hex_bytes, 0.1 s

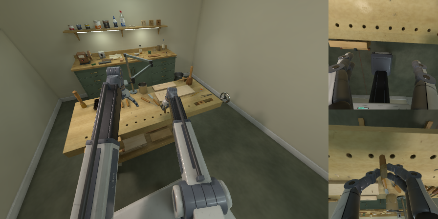R 11 672 732, -18 93 33, -88 0 -47, 10, tips 0 -13 145, 12 14 146, -12 15 146. L -256 500 544, 0 100 0, 92 0 39, 126, tips 0 75 145, 12 -74 147, -12 -74 147. Camera 771, 0 69 73, 100 0 0

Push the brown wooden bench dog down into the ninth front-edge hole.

7A684D76B81475D82CFFF800800800800800800800800800800800800800800800000800800800800800800800800800
